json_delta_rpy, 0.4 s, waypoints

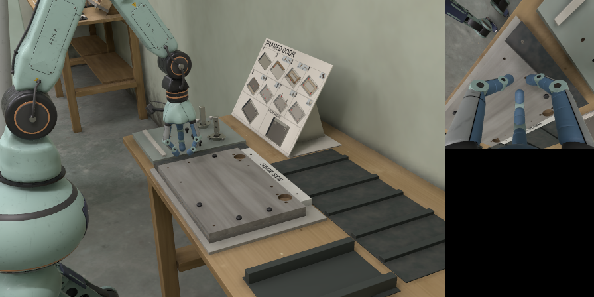R 352 9 66, 0 -1 -100, 97 26 0, 25, tips 0 -20 147, 17 11 147, -18 10 147. Base. Camera -71 -1340 699, 34 84 -41, 92 -40 -5

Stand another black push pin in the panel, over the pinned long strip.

{"arm": {"position": {"x": 35.3, "y": 146.4, "z": 1.7}, "rotation": {"roll": 0.4, "pitch": 0.0, "yaw": 0.0}, "thumb": {"thumb_x": 0.0, "thumb_y": -0.1, "thumb_z": 0.0}, "index": {"index_x": 0.1, "index_y": 0.0, "index_z": 0.0}, "middle": {"middle_x": -0.1, "middle_y": 0.1, "middle_z": 0.0}}, "base": {"forward": 0.0, "left": -0.1, "turn_left": 0.0}}
